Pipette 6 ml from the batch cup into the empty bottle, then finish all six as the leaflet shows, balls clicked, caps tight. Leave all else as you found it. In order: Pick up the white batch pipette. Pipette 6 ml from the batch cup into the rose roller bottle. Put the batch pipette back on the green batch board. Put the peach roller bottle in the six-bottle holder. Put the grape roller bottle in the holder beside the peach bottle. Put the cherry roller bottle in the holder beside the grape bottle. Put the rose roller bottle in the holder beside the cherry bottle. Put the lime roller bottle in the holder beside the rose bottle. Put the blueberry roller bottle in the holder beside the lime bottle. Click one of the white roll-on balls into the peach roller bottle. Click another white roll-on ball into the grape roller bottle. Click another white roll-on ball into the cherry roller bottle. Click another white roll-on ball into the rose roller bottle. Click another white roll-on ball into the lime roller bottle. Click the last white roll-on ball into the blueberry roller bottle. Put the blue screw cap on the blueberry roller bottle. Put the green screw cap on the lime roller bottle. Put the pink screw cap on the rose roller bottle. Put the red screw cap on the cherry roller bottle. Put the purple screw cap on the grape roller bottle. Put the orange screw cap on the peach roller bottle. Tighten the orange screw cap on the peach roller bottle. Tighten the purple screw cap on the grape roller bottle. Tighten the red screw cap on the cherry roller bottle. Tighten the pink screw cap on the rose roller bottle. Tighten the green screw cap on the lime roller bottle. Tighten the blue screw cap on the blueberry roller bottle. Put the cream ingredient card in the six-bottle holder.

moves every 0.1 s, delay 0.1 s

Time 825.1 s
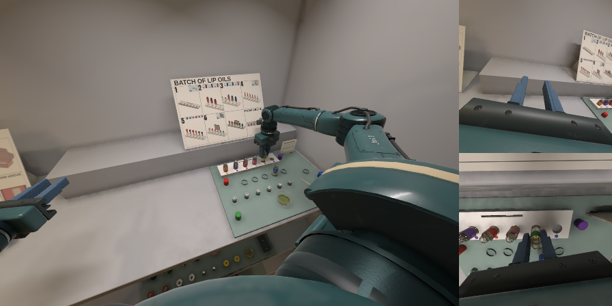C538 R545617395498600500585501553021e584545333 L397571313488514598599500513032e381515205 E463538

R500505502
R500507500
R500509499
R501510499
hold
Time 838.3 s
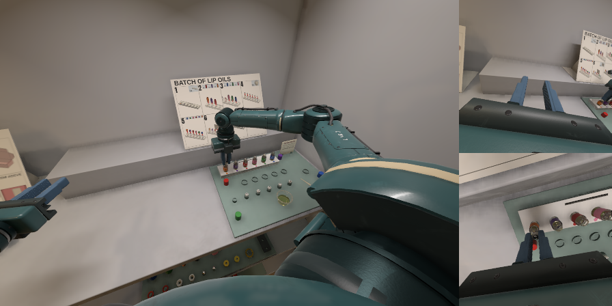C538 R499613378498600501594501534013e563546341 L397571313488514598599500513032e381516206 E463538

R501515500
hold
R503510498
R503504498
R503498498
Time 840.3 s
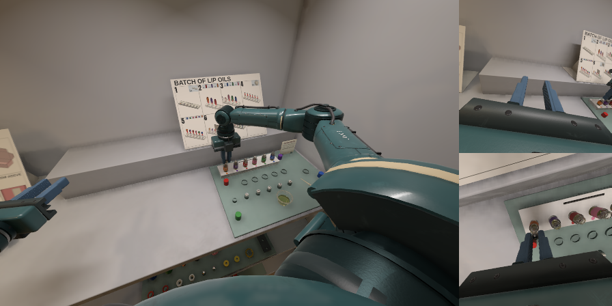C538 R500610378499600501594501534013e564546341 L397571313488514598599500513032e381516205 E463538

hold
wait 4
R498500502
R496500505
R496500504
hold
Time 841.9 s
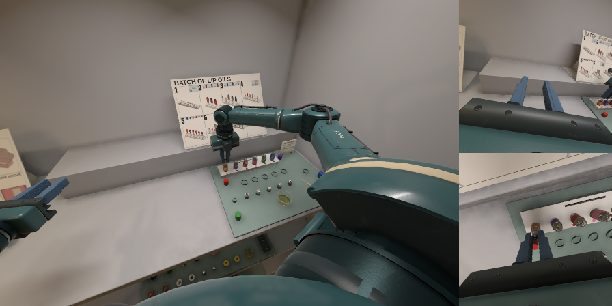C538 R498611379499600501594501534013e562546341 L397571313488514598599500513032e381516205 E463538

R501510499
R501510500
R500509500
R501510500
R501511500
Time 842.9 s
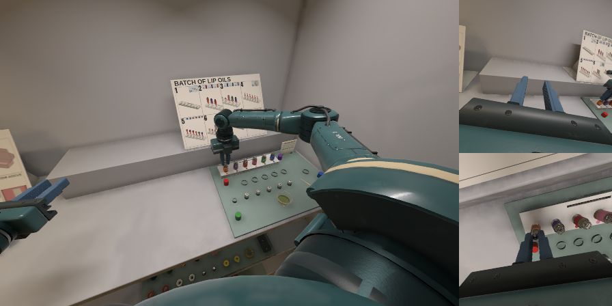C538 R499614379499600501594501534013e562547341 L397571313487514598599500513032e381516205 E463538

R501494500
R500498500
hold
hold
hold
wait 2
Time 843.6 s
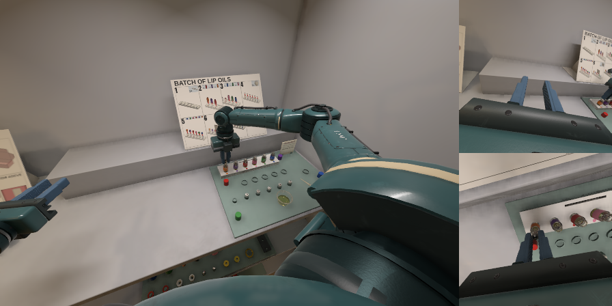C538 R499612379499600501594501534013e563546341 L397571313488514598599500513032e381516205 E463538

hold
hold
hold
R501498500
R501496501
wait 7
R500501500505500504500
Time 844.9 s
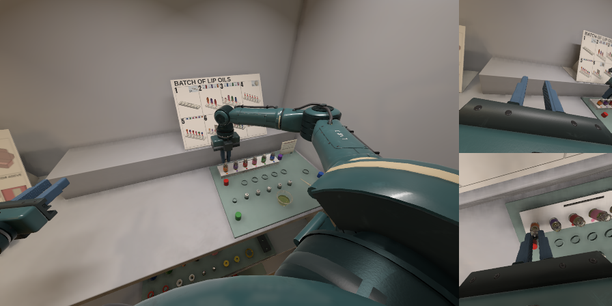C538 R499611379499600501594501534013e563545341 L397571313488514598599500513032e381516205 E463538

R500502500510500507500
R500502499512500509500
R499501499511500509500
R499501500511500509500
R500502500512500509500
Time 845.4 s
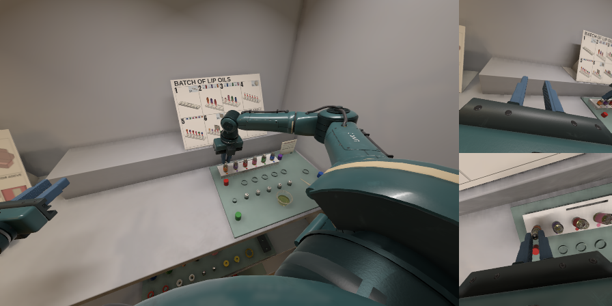C538 R499612379486597518594507535013e572546338 L397571313488514598599500512032e381516205 E463538

R500502499512500509500
R500501499511500508500
R500501500507500505500
hold
hold
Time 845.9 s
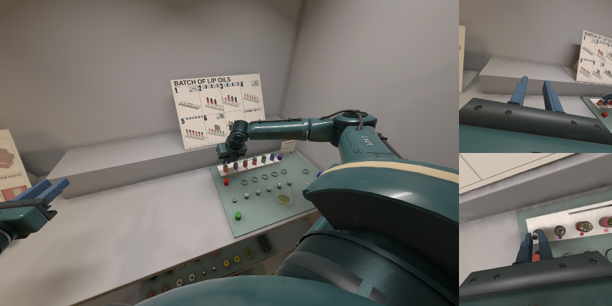C538 R499612379474590534592513536013e581547334 L397571313488514598599500513032e381516205 E463538

hold
R499501500
R498501500
R499502500
R500503501
R500504500
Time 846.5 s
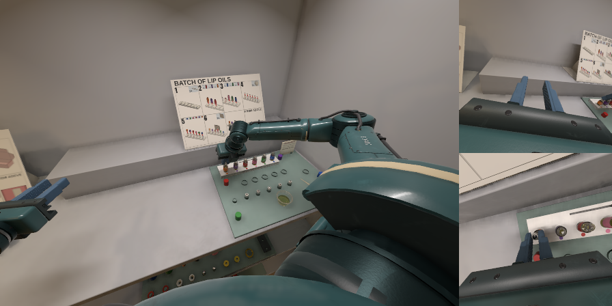C538 R498613379474590534592513536013e580547334 L397571313488514598599500513032e381516205 E463538

R500503500
hold
R500502500500500500514
R500501500500500500510
hold
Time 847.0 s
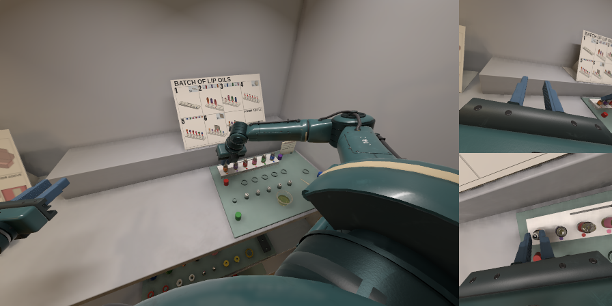C538 R498614379474590534592513536021e580547335 L397571313488514598599500513032e381516205 E463538

hold
hold
R500500500
R500499500499500500500
R500496501498500499500
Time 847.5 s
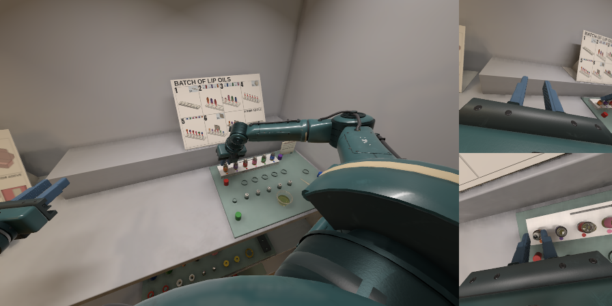C538 R498614379474590534592513536023e580547334 L397571313488514598599500513032e381516205 E463538

R499492502496500497504
R499493501492500494500
R499495500488500491500
R499496500486500490500e475493511
R500497500486500489500e474494510
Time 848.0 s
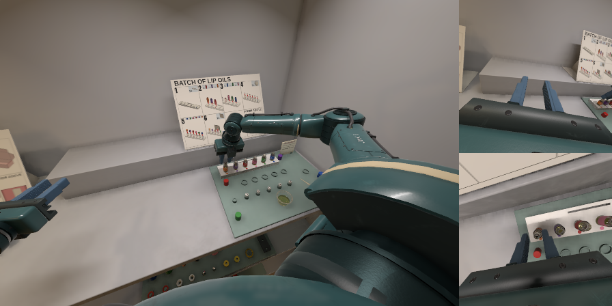C538 R498611379483596521593509535027e575546337 L397571313487514598599500513032e381516205 E463538

R501496500486500489500
R500497499487500490500
R500499500492500494500
R500501500
hold
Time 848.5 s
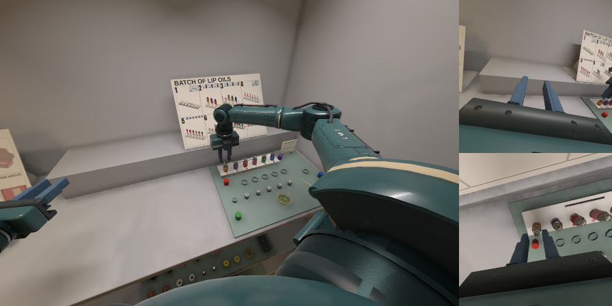C538 R498610379498600501594501534027e563545341 L397571313487514598599500513032e381516205 E463538

R500501500500500500500
hold
hold
hold
R501504499
R501509498
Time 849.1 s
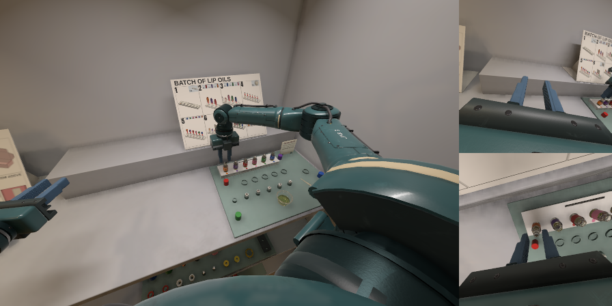C538 R498610379498600501594501534027e562545341 L397571313488514598599500513032e381516205 E463538

R502511498
R501509499
R501505500
R500502500
hold
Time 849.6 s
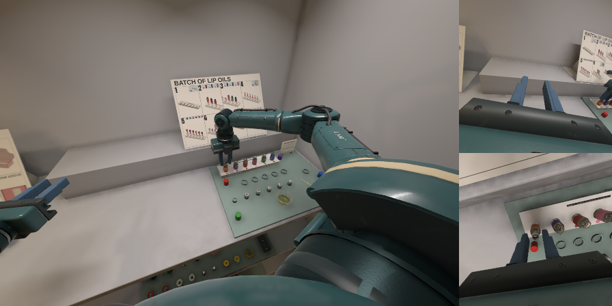C538 R499614378498600501594501534027e563546341 L397571313488514598599500513032e381516205 E463538

R500500500500500500480
hold
hold
hold
hold
hold
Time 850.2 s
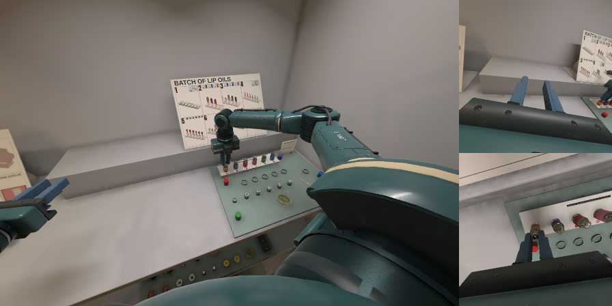C538 R499614378498600501594501534013e563547341 L397571313488514598599500513032e381516205 E463538

R500501500
R500503500
R500506500
R500509501
R500510501
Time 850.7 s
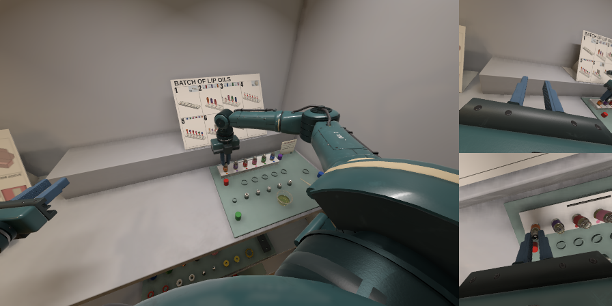C538 R499614379498600502594501534013e563547341 L397571313488514598599500513032e381516206 E463538

R501511500
R501507500
R501501500
R501495500
R501492499
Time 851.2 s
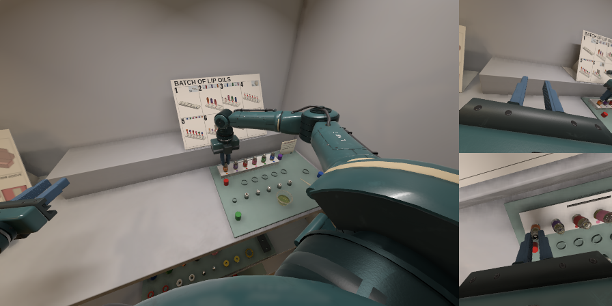C538 R499614379498600501594501534013e562547341 L397571313488514598599500513032e381516205 E463538

R500492499
hold
R500499500
hold
hold
hold
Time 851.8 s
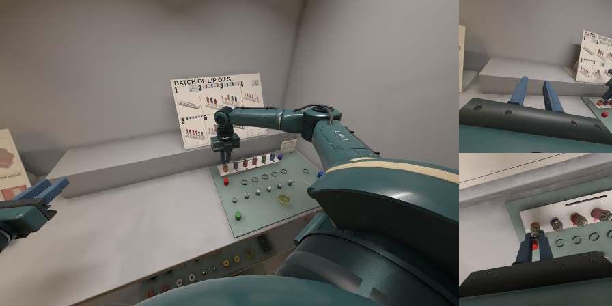C538 R499612378498600501594501534013e563546341 L397571313488514598599500513032e381516205 E463538

hold
R500503500
R499506500
R499507500
R500506500500500500514
R500504500500500500506
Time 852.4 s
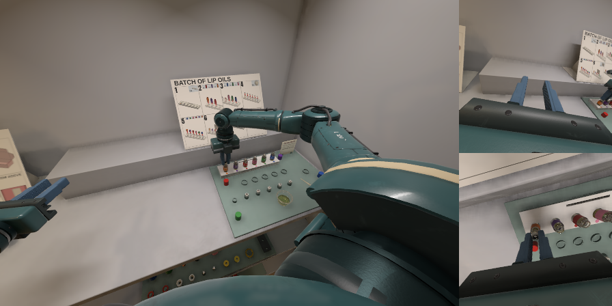C538 R499614378498600501594501534014e563547341 L397571313488514598599500513032e381516205 E463538

hold
hold
hold
R500498500
R500497501
hold
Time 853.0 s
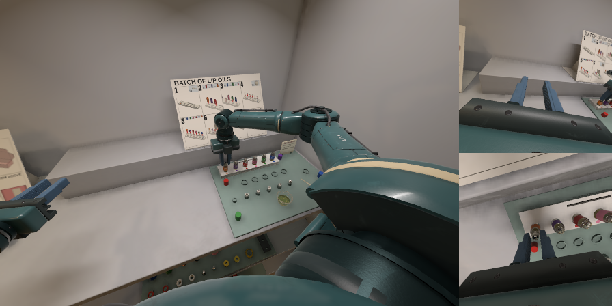C538 R499614378498600501594501534019e563547341 L397571313488514598599500513032e381516205 E463538

hold
R500500500500499500488
hold
R500500500500500500500
hold
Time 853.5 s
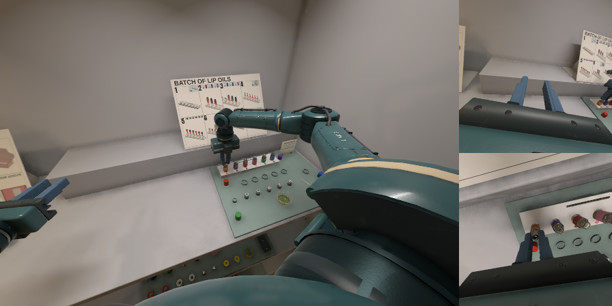C538 R499614379498600501594501535013e563547341 L397571313488514598599500513032e381516205 E463538

hold
R500503499
R500505499
R501508499
R501510500
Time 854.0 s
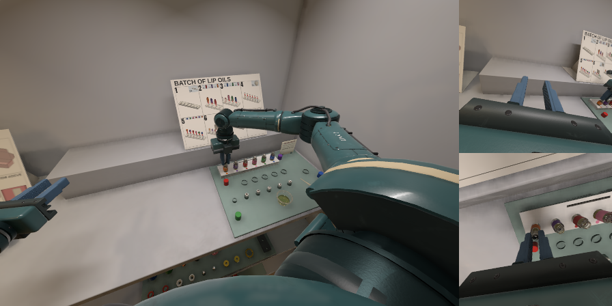C538 R498614379498600502594501534013e563547341 L397571313488514598599500513032e381516206 E463538

R501510500
hold
hold
R501503499
R500498499
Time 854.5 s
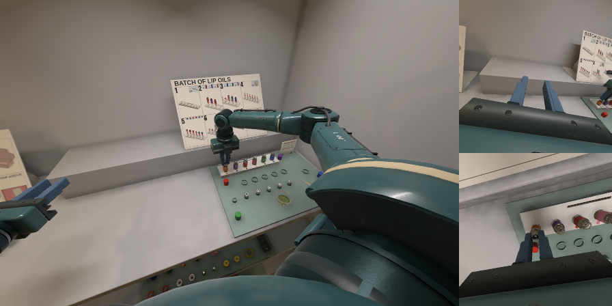C538 R498614379498600502594501534013e562547341 L397571313488514598599500513032e381516206 E463538

R500494499e499495501
R500491500e499494501
R500493500e501496500
Re501497500
hold
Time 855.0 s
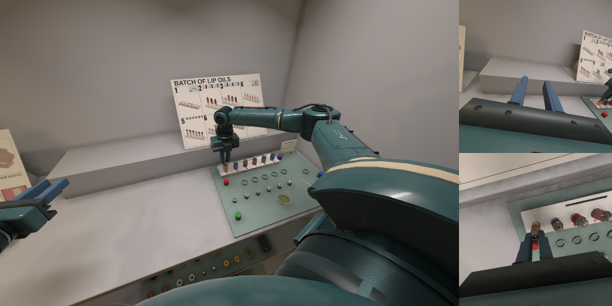C538 R498612379498600501594501534013e563545341 L397571313488514598599500513032e381516205 E463538

hold
hold
hold
R501505500
R501509500500500500514
R501507500500500500508
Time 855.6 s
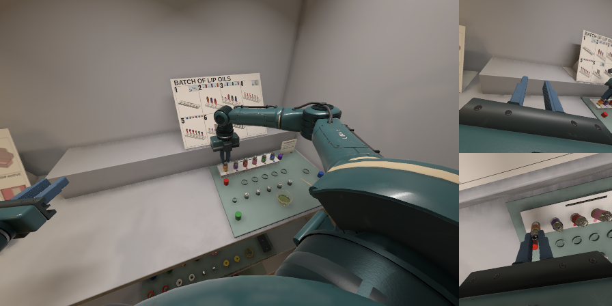C538 R498612379498600501594501534013e563545341 L397571313488514598599500513032e381515205 E463538

hold
hold
R500499500500500500506
R501492498
R504485494
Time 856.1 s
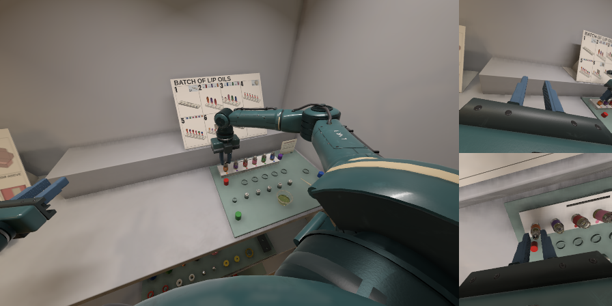C538 R499613379498600501594501534023e563545341 L397571313488514598599500513032e381515205 E463538

R512489482
R520500470
R524509462
R524511461
R525510459
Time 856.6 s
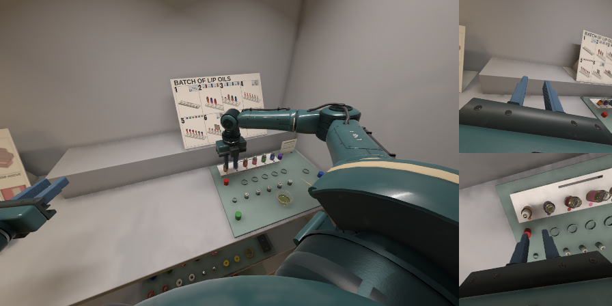C538 R506611367498600502594501534027e574544338 L397571313488514598599500512032e381515205 E463538

R526509460
R525509462
R523510466
R517512477
R509514489
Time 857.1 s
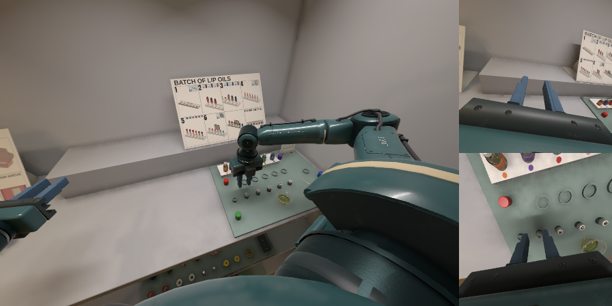C538 R519616347498600502594501534027e590545329 L397571313488514598599500512032e381515205 E463538

R503512496
R500507499
hold
hold
hold
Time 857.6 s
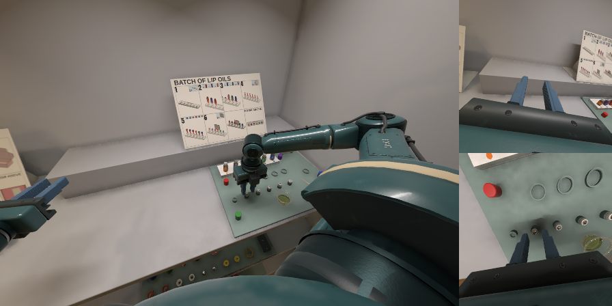C538 R521621344498600501594501534027e591545328 L397571313488514598599500513032e381515205 E463538

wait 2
R498504501e495499503
R497509501e495498504
R498511501e496500503
R500510500
R500506499
hold
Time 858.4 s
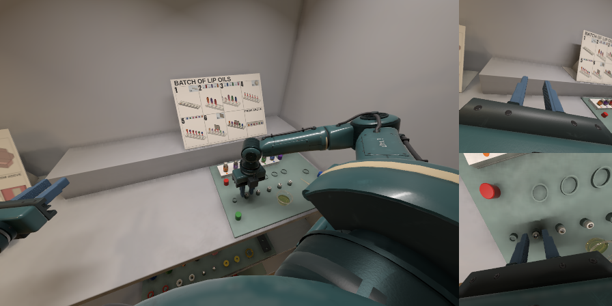C538 R520625345498600501594501534027e590546329 L397571313488514598599500513032e381516205 E463538

hold
R500500500500500500480
hold
hold
hold
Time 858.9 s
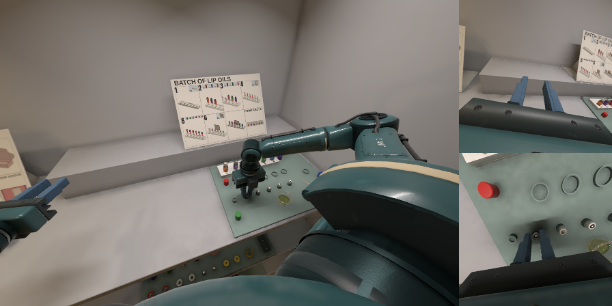C538 R520626345498600501594501534014e589546329 L397571313488514598599500513032e381516205 E463538

R500498500
R500490501
R499480504
R496475516
R493476529
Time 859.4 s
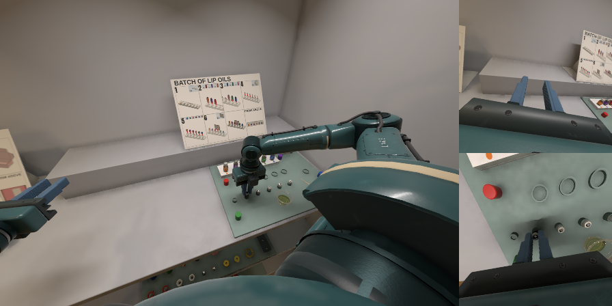C538 R520621345498600501594501534013e590545329 L397571313488514598599500513032e381516205 E463538

R490481540
R488484546
R486487547
R486489546
R487491543
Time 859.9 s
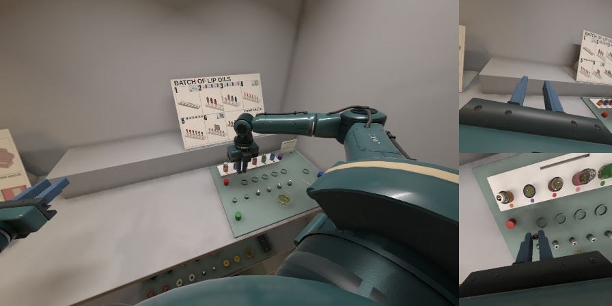C538 R515611365498600501594502534013e582544334 L397571313487514598599500513032e381516205 E463538

R489493539
R493498529e480498508
R497504517
R499505508
R501504502
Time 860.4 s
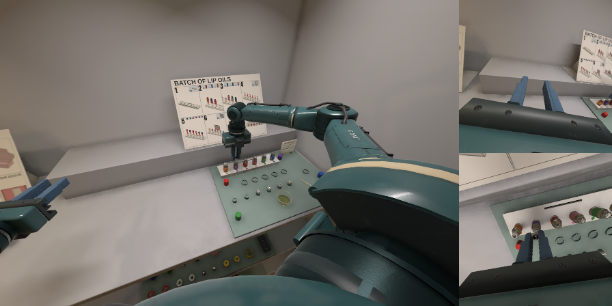C538 R510610383498600501594501534013e570544339 L397571313487514598599500513032e381516205 E463538

R500502500
hold
hold
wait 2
R501501499
R501502498
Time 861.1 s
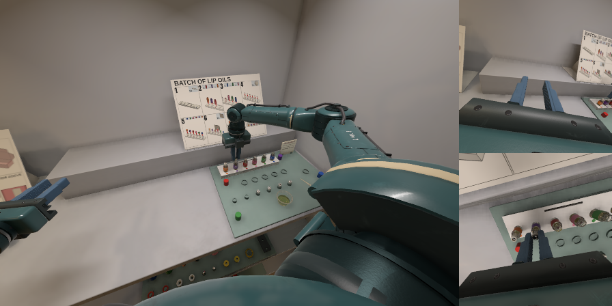C538 R510611383498600501594501534013e570545339 L397571313488514598599500513032e381516205 E463538

hold
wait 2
R501501499
R501502498
R501504499
R501506500
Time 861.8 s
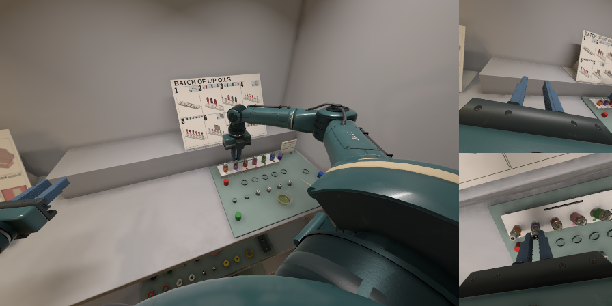C538 R511612382498600501594501534013e571545339 L397571313488514598599500513032e381516205 E463538

R501508501
R500509500
R500509500
R501511500
hold
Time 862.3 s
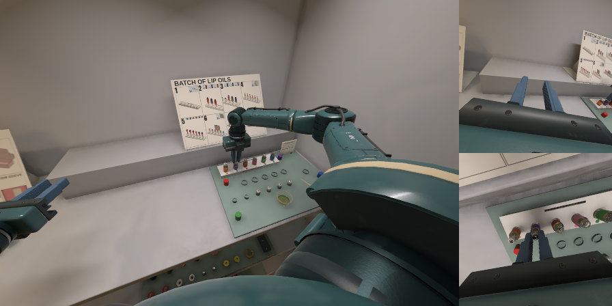C538 R510614383498600502594502534013e571546339 L397571313488514598599500513032e381516206 E463538

R502509499
R502503499
R502496499
R501493500
R500491500
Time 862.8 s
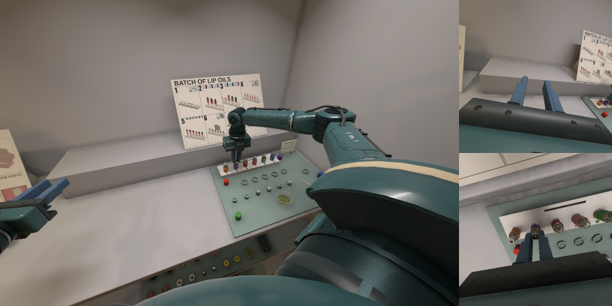C538 R511614382498600501594501534013e571546339 L397571313488514598599500513032e381516205 E463538

hold
R500498500
hold
hold
R500504500
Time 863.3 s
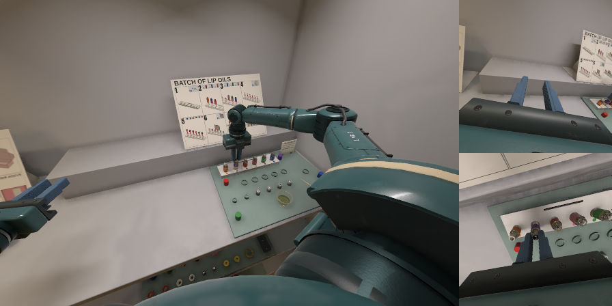C538 R511612382498600501594501534013e571545339 L397571313488514598599500513032e381516205 E463538

R500509499500500500515
R500508499500500500508
hold
hold
R500499499500500500506
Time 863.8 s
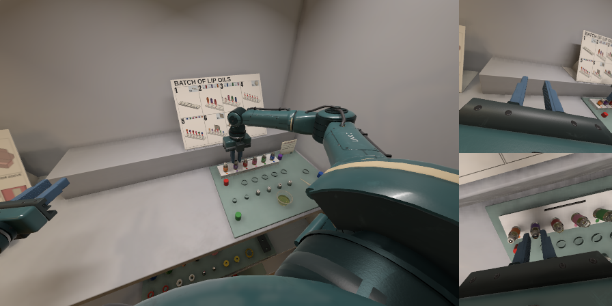C538 R511614382498600501594501534021e571546339 L397571313488514598599500513032e381516205 E463538

R503491495
R507485489
R516492476
R525505464
R532513457
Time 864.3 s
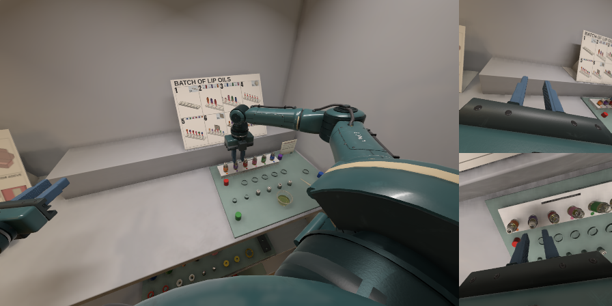C538 R514610377498600502594501534027e577545336 L397571313488514598599500513032e381516205 E463538

R533514455
R531512456
R527512458
R520513468
R513513479
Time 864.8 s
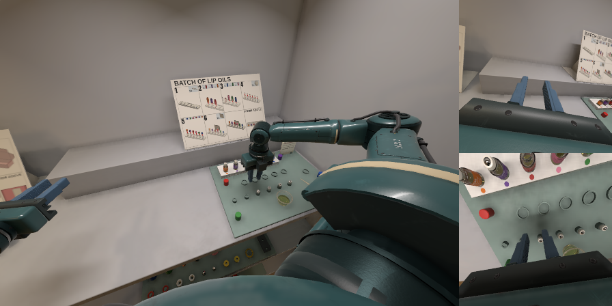C538 R530617355498600502594501534027e596543324 L397571313488514598599500512032e381516205 E463538

R506510490
R501506497
hold
hold
hold
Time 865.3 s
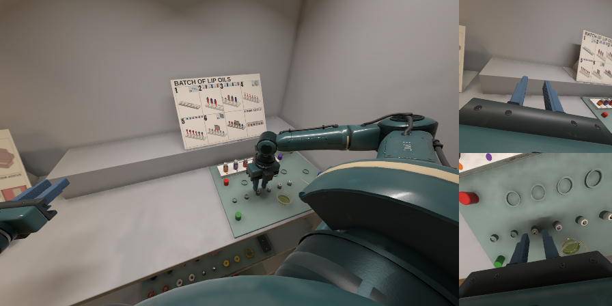C538 R533621349498600501594501534027e599543321 L397571313488514598599500513032e381516205 E463538

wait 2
R499505500
R498509499
R499511499
R500509499
R500506500
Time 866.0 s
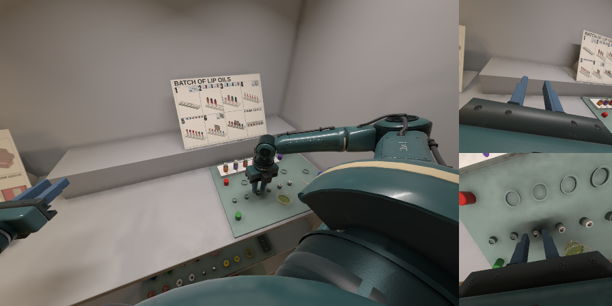C538 R533624349498600501594501534027e598544322 L397571313488514598599500513032e381516205 E463538

hold
hold
R500500500500500500481
hold
hold
hold
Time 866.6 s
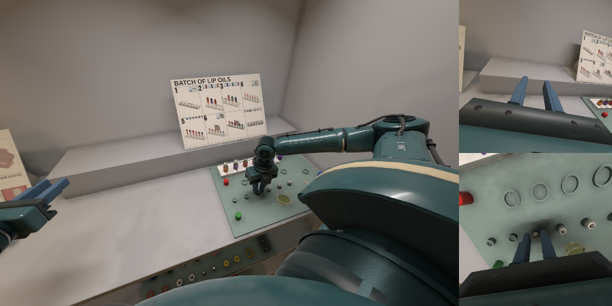C538 R533625349498600501594501534016e598544322 L397571313488514598599500513032e381516205 E463538

hold
hold
R500498500
R500490501
R499481504
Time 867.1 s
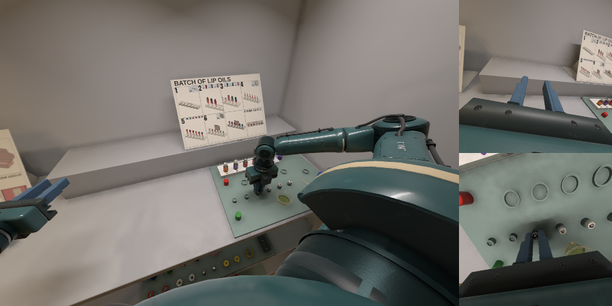C538 R533625349498600501594501534012e598544322 L397571313488514598599500513032e381516205 E463538

R496477516
R493477529
R490482539e483498516
R488486543
R487487546
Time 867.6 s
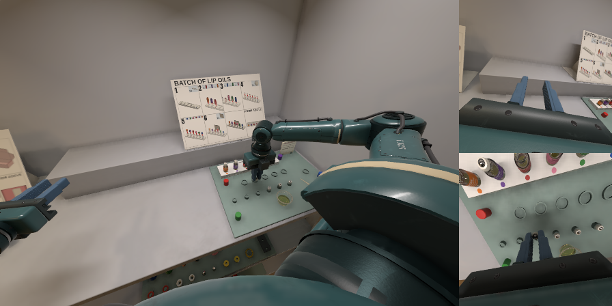C538 R530615359498600501594502534012e595543325 L397571313487514598599500513032e381516205 E463538

R487489545
R487490543
R488491538
R491496528
R494502518
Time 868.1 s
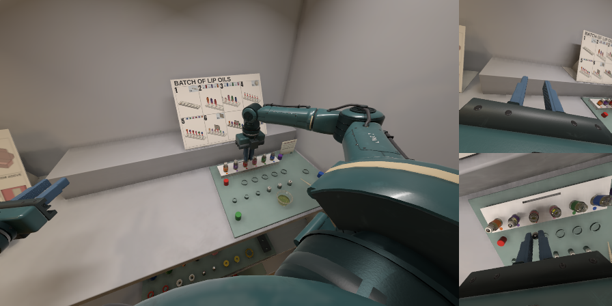C538 R523609382498600501594502534012e581544334 L397571313487514598599500513032e381516205 E463538

R498505509
R499504504
hold
hold
hold
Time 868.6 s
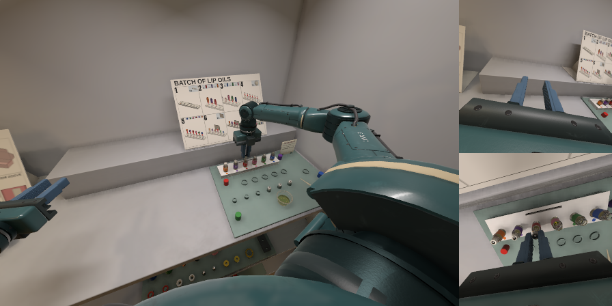C538 R522610387498600501594501534012e577545336 L397571313488514598599500513032e381516205 E463538

hold
hold
R501501500
R502502500
R502502500
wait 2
R501501500
R502502500
